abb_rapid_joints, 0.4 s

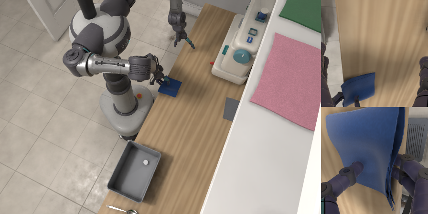R joints 99 -12 42 106 -128 -60 -42, 303 20 801, 53 0 -85, -85 0 -53, 21, tips 0 -16 95, 8 17 96, -8 16 96. L joints 141 23 8 128 75 20 91, 320 205 902, 31 0 -95, 95 0 31, 83, tips 0 50 96, 8 -50 97, -8 -49 97. Torso joints 319. Camera 505 -493 1845, -15 34 -93, 91 42 0
T_ROB_R: MoveAbsJ [99.1,-12.1,42.0,105.7,-128.2,-59.7,-41.7], vmax, fine, tool0;
T_ROB_R: g_MoveTo 20.9;
T_ROB_R: Set_thumb [0.0,-16.0,95.2];
T_ROB_R: Set_index [7.6,16.5,96.3];
T_ROB_R: Set_middle [-7.6,15.9,96.3];
T_ROB_L: MoveAbsJ [141.3,22.7,8.1,127.8,74.7,20.0,91.5], vmax, fine, tool0;
T_ROB_L: g_MoveTo 83.2;
T_ROB_L: Set_thumb [0.0,49.9,96.2];
T_ROB_L: Set_index [7.6,-49.6,96.9];
T_ROB_L: Set_middle [-7.6,-49.2,97.1];
Set_torso [319.0];

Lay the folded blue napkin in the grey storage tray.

T_ROB_R: MoveAbsJ [98.9,-12.2,41.8,105.3,-128.4,-59.5,-41.7], vmax, fine, tool0;
T_ROB_R: g_MoveTo 13.0;
T_ROB_R: Set_thumb [0.0,-10.4,94.5];
T_ROB_R: Set_index [7.6,11.0,95.8];
T_ROB_R: Set_middle [-7.6,11.0,95.6];
T_ROB_L: Set_index [7.6,-49.0,97.2];
